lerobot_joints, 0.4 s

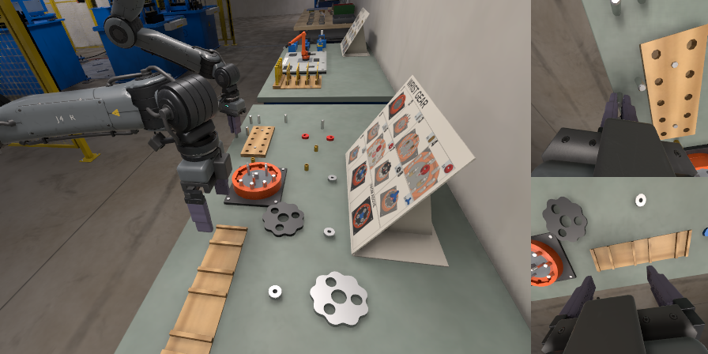R joints -24 13 -15 123 44 -98 -24, 270 -255 157, 0 0 -100, 0 -100 0, 94. L joints -44 4 13 111 -28 -65 83, 140 306 35, 0 0 -100, 90 -44 0, 11. Torso joints 680. Base. Camera 465 -614 506, -19 78 -59, 98 18 -7
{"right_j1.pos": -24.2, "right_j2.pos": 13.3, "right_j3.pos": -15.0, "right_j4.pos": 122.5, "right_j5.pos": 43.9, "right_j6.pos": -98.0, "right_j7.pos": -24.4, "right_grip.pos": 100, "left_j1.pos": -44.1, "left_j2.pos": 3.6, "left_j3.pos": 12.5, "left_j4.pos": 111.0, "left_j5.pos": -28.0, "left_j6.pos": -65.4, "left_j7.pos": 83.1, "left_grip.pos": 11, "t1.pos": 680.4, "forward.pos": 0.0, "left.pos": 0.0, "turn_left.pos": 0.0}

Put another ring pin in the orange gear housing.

{"right_j1.pos": -24.2, "right_j2.pos": 13.3, "right_j3.pos": -15.0, "right_j4.pos": 122.5, "right_j5.pos": 43.9, "right_j6.pos": -98.0, "right_j7.pos": -24.4, "right_grip.pos": 100, "left_j1.pos": -45.3, "left_j2.pos": 3.2, "left_j3.pos": 8.5, "left_j4.pos": 116.6, "left_j5.pos": -25.1, "left_j6.pos": -70.1, "left_j7.pos": 84.0, "left_grip.pos": 0, "t1.pos": 680.4, "forward.pos": 0.0, "left.pos": 0.0, "turn_left.pos": 0.0}
